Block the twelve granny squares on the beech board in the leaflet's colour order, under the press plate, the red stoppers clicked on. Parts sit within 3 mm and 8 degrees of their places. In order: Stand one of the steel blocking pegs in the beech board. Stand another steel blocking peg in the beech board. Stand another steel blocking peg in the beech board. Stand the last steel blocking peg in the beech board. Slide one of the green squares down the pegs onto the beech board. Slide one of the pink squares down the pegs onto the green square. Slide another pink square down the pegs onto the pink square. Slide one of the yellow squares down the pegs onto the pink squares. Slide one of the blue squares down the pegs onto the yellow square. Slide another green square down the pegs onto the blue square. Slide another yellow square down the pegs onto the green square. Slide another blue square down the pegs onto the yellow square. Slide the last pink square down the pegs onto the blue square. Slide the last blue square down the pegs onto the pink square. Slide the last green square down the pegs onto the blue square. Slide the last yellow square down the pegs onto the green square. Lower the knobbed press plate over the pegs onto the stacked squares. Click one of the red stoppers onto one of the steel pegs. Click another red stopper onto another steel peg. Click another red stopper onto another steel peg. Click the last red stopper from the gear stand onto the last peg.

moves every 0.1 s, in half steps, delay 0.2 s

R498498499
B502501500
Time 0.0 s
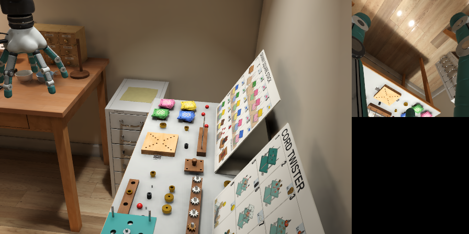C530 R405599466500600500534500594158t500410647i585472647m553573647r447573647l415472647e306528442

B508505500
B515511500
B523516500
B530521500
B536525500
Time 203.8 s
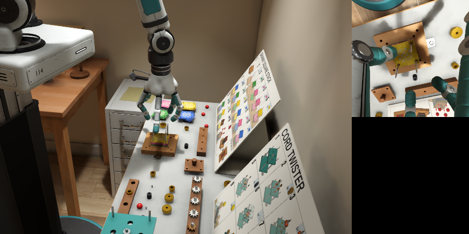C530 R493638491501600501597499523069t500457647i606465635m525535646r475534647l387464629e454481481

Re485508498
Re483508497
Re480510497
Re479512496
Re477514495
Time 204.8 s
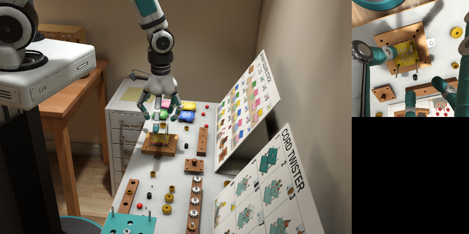C530 R493638491501600501597499523069t500457647i606465635m525535646r475534647l387464629e442487478

Re469524493
Re469524493
Re469526493
Re469528493
Re469528493
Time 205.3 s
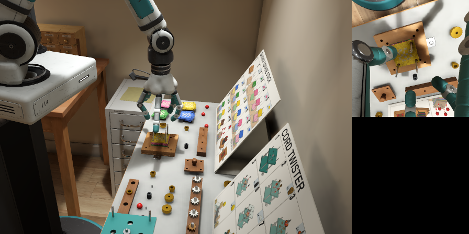C530 R493638491501600501597499523069t500457647i606465635m525535646r475534647l387464629e435492476

Re471528494
Re473528495
Re473530495
Re473532495
Re473532495
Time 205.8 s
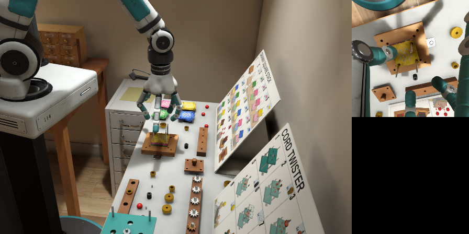C530 R493637491501600501597499523069t500457647i606465635m525535646r475534647l387464629e427499474

Re475532494
R498500499e475532494
Re475534494
Re475536494
Re475536494
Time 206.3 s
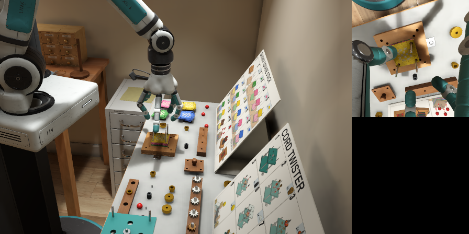C530 R493638491501600501597499523069t500457647i606465635m525535646r475534647l387464629e417509472

Re477536495
Re477536495
Re479538496
Re482536496
Re486530496
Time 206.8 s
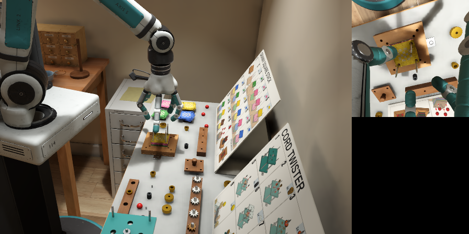C530 R493638491501600501597499523069t500457647i606465635m525535646r475534647l387464629e410518470

R498500499e489524498
Re492520497
Re494518499
Re496516500
hold
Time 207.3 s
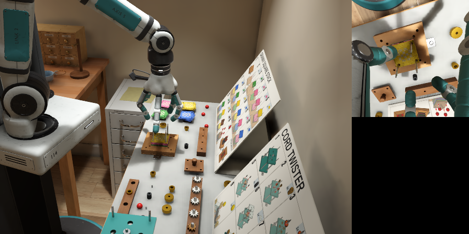C530 R493638491501600501597499523069t500457647i606465635m525535646r475534647l387464629e406525469

Re500508500
hold
hold
hold
hold
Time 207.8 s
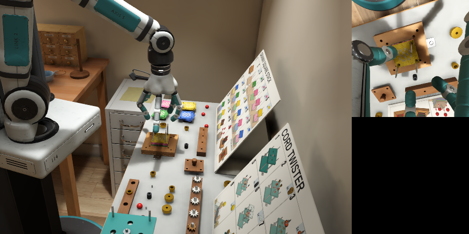C530 R493638491501600501597499523069t500457647i606465635m525535646r475534647l387464629e406527469

R506500513
R514498530
R521498546
R527498555
R532500562500498500500
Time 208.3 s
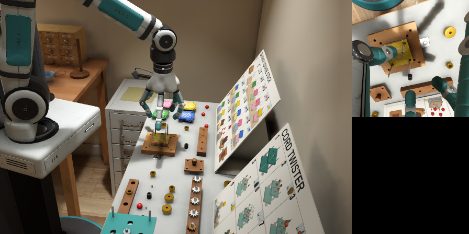C530 R496638495501600500597499523069t500457647i606465635m525535646r475534647l387464629e408527470

R537502570
R538508575
R538516578
R538520578502498501500
R536522574
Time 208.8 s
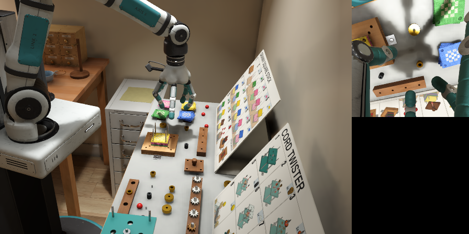C530 R505639514500600500597500524069t500457647i606465635m525535646r475534647l387464629e420530476

R534524571501498498500
R530528566
R521540546
R511552524
R503548507
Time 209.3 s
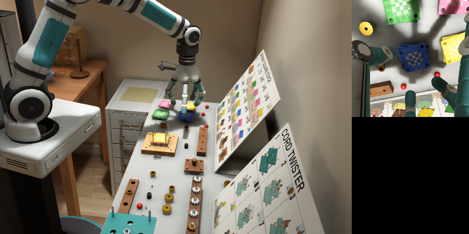C530 R515647534500600500597500525069t500457647i606465635m525535646r475534647l387464629e435537488

R500538500
R497528498
R497520498
R497512498
R497506498
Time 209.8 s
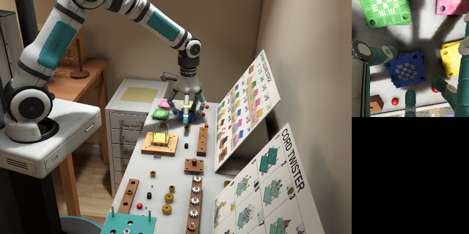C530 R516658536500600500597500525069t500457647i606465635m525535646r475534647l387464629e441541492

R497502498
R498502499
hold
R498498499
hold
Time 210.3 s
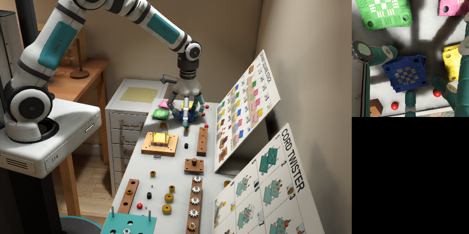C530 R516660535500600500597500525069t500457647i606465635m525535646r475534647l387464629e441542492

hold
Rt500502500i506498494m500499500r501498500
Rt500505500m498496500r503496500
Rt500505500r503496500
Rt500505500m497496500r503496500
Rt500505500m497497500r503496500
Rt500505500m497497500r503496500
Rt500501500m497497500r500499500
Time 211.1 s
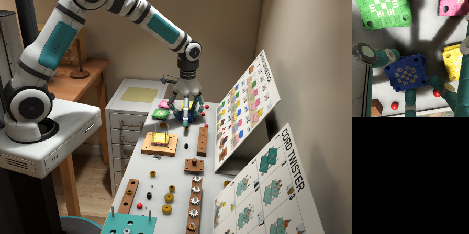C530 R516660535500600500597500525058t500463647i608464633m522530646r478530647l387464629e441542492

Rt500500499m499499500
Rt500505498i504499496m499498499r502496498l501500501
Rt500509497i501500499m498496498r505494497l503501503
Ri497501502r505494498l506502505
Ri495502504m497497499l506502505
Ri496502503r504493498l506502505
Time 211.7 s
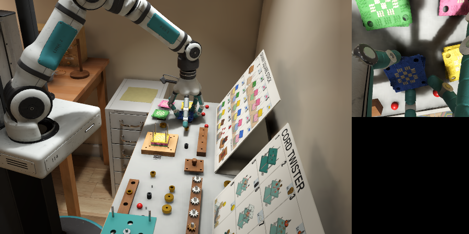C530 R516660535500600500597500525055t500465646i607465634m521528646r479530646l389464630e441542492

Ri498501501l506502505
R498496499l506502504
R497492501i501499499l506502504
R498488499i503499498l506502504
R497484498i503499498l507502504
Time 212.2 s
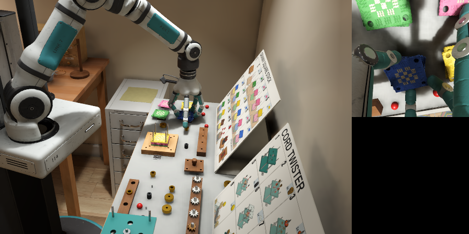C530 R516659536500600500597500525054t500466646i597469642m520528646r479530647l399467638e441542492

R497482498
R498478499l507502504
R498470499
R498464499l505502503
R496454495
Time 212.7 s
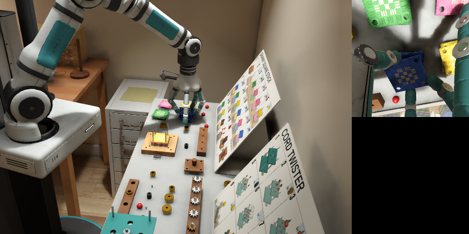C530 R516655536500600500597499525054t500466646i597468642m520528646r479530647l407470643e440540491

R493448489
R485452472
R475464454500502500500
R468476438500504500500
R464484428
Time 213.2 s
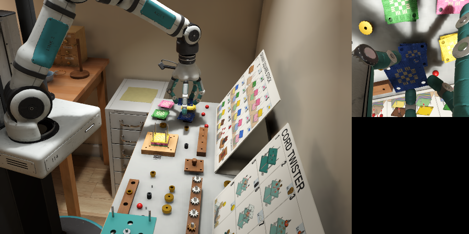C530 R514644531501600500597499525054t500466646i597468642m520528646r479530647l410471645e434536487

R462488425499504502500
R459490425
R459490425500504500500
R462490429
R465492431499502502500
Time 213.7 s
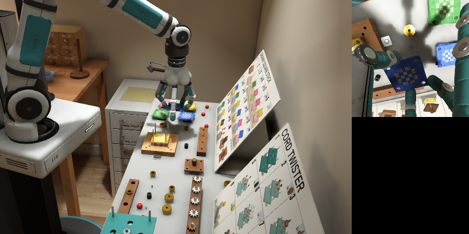C530 R503640510501600501598499521054t500466646i597468642m520528646r479530647l410471645e419529476

R467496435499502502500
R472502440
R473506448
R479508458
R485508467
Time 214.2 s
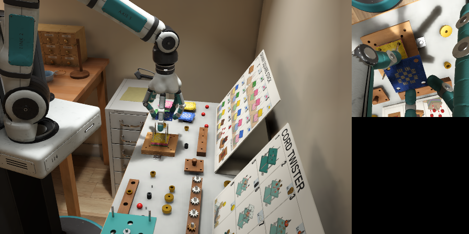C530 R496639495500600501598500520054t500466646i597468642m520528646r479530647l410471645e410527471

R491510480
R497508493
R498506499
R498504499498500499500t500506498m496498498r504492497
hold
